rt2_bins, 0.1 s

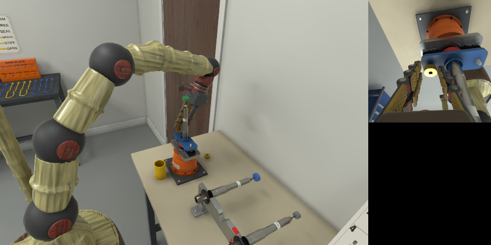R 557 164 1015, -40 9 -91, -22 -98 0, 34. Camera 130 -501 1506, 48 72 -51, 84 -54 2

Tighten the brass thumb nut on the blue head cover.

0 128 129 128 128 128 159 191
